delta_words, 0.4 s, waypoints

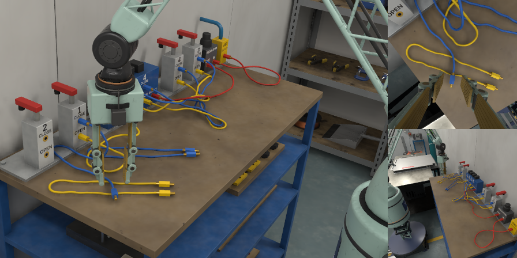R -135 754 1106, 0 100 0, 96 0 28, 50. Base. Camera 823, 4 48 87, 100 -9 0

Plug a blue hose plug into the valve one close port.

R right 1 down 38 near 1 tipnear 2 tipright 1 close 29 B500500500
